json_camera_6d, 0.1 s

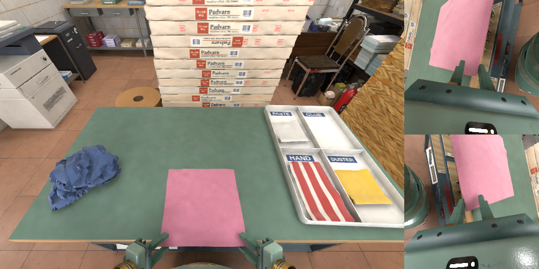R 132 345 525, -50 -4 86, 0 -100 -5, 31. L -121 345 524, 50 -5 87, 0 100 6, 31. Base. Head 0 48. Camera 1455, 0 -67 -74
{"right": {"position": [0.132, 0.345, 0.525], "rotation": [-0.865, 0.025, -0.501, -0.001, -0.999, -0.047], "gripper": 0.031}, "left": {"position": [-0.121, 0.345, 0.524], "rotation": [0.867, 0.028, -0.497, 0.001, 0.998, 0.057], "gripper": 0.031}, "base": [0.000, 0.000, 0.000], "head": [0.001, 0.836]}

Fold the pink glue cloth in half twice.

{"right": {"position": [0.131, 0.344, 0.522], "rotation": [-0.866, 0.023, -0.500, 0.001, -0.999, -0.048], "gripper": 0.023}, "left": {"position": [-0.120, 0.344, 0.522], "rotation": [0.867, 0.028, -0.497, 0.001, 0.998, 0.057], "gripper": 0.023}, "base": [0.000, 0.000, 0.000], "head": [0.000, 0.836]}
